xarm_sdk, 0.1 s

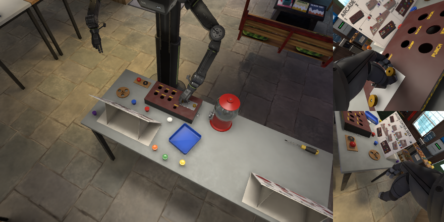R 396 -297 1013, 0 0 -100, 76 65 0, 50, tips 13 8 104, 20 71 106, 5 71 105, -8 34 56, -18 33 50. L 440 420 875, 1 0 -100, -93 36 -1, 25, tips 16 -21 104, 20 -57 105, 5 -59 105, -9 -36 47, -19 -35 43. Base. Camera 1252 720 2090, -47 -25 -84, -48 88 0
right.set_servo_cartesian([396.5, -297.3, 1012.8, -179.9, -0.1, 130.2])
right.set_gripper_position(523)
right.move_thumb(12.6, 8.3, 104.1)
right.move_index(19.9, 70.5, 105.6)
right.move_middle(5.2, 70.5, 105.1)
right.move_ring(-8.0, 34.0, 55.6)
right.move_little(-18.0, 32.9, 50.0)
left.set_servo_cartesian([440.0, 420.0, 875.3, -179.4, 0.4, -111.0])
left.set_gripper_position(259)
left.move_thumb(16.0, -21.0, 104.4)
left.move_index(20.3, -56.9, 105.0)
left.move_middle(5.1, -59.5, 105.1)
left.move_ring(-8.6, -36.4, 47.0)
left.move_little(-18.5, -35.2, 43.1)
base.move(0.0, 0.0, 0.0)

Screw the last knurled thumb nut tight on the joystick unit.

right.set_servo_cartesian([396.7, -297.4, 1012.7, -179.9, -0.2, 130.3])
right.set_gripper_position(531)
right.move_thumb(12.6, 7.4, 104.9)
right.move_index(19.8, 70.7, 105.6)
right.move_middle(5.2, 70.3, 104.9)
right.move_ring(-8.0, 34.0, 55.7)
right.move_little(-17.8, 32.9, 50.1)
left.set_servo_cartesian([439.4, 417.0, 876.5, -179.1, 0.0, -103.0])
left.set_gripper_position(253)
left.move_thumb(15.4, -21.9, 103.5)
left.move_index(20.3, -57.0, 105.0)
left.move_middle(5.1, -59.8, 105.0)
left.move_ring(-9.1, -35.9, 46.5)
left.move_little(-18.2, -35.3, 43.1)
base.move(-0.1, -0.1, 0.0)
